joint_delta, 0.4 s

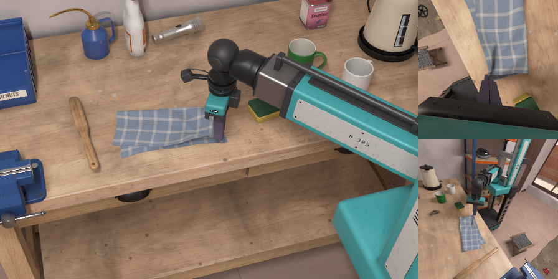R joints -42 95 53 0 -94 164, 474 386 923, 1 0 -100, 85 -52 1, 0. Torso joints 624. Camera -483 715 2058, 63 -20 -75, -28 -96 2

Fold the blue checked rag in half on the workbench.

R524475480502522497501
